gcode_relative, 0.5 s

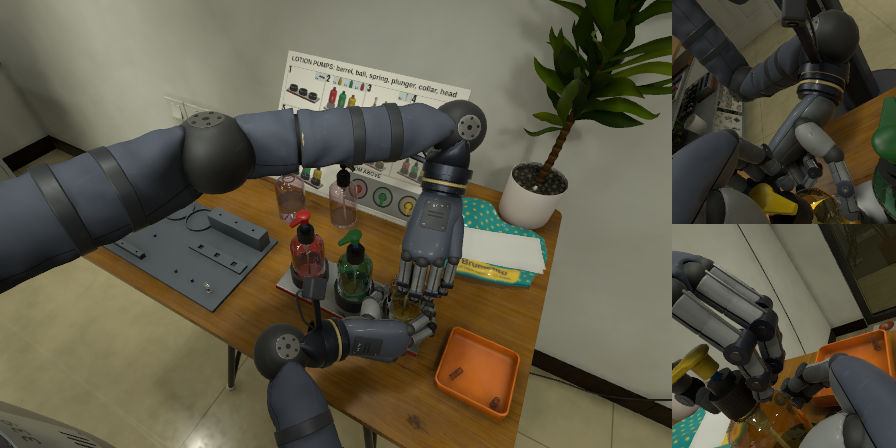R 506 -70 83, 94 7 -34, 8 -100 0, 53, tips 16 12 124, 23 80 125, 7 81 125, -10 43 56, -22 42 50. L 510 -70 142, -1 -1 -100, 97 26 -2, 35, tips 15 -21 124, 21 -72 125, 4 -72 125, -13 -72 122, -27 -74 109. Base. Camera 174 -165 604, 57 39 -72, 56 -83 -1

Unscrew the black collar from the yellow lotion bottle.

T1 G91 G1 X0.0 Y0.0 Z0.0 A0.0 B0.0 C0.0 S38.4
T2 G91 G1 X0.0 Y0.4 Z0.2 A0.0 B-0.1 C-0.4 S8.7
T2 M100 (thumb) 1.1 -12.0 -3.3
T2 M100 (index) 0.0 9.4 -1.4
T2 M100 (middle) 0.0 6.5 -1.2
T2 M100 (ring) 0.0 8.3 0.1
T2 M100 (little) -0.2 6.6 0.1
